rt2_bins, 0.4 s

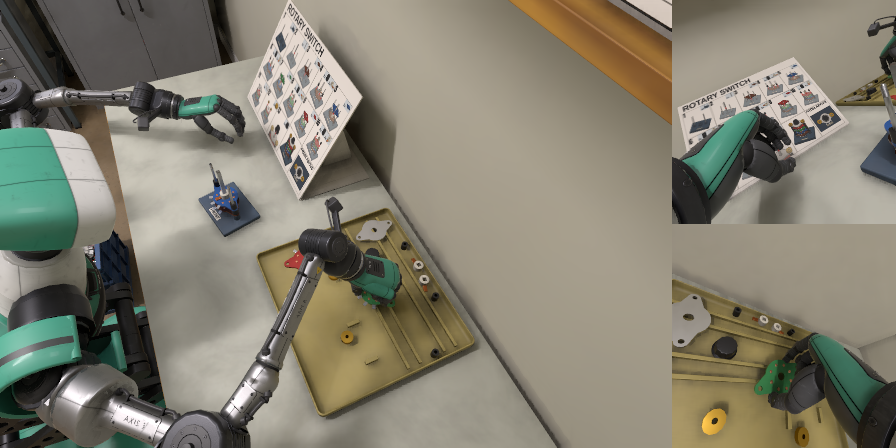R 687 -285 43, 0 0 -100, 90 -43 0, 33, tips 15 13 125, 15 78 125, 6 44 63, -10 41 57, -22 41 51. L 569 224 78, 50 -43 -75, -75 22 -63, 20, tips 15 -30 124, 21 -64 125, 4 -65 125, -12 -65 122, -27 -67 109. Base. Camera 432 -577 806, 27 51 -82, 89 -45 2

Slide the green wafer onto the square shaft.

0 127 130 130 128 128 128 207 128 128 128 128 128 128 128 128 128 128 129 127 128 128 128 128 128 128 128 128 128 202 128 128 128 128 128 128 128 128 128 128 128 128 128 128 128 128 128 128
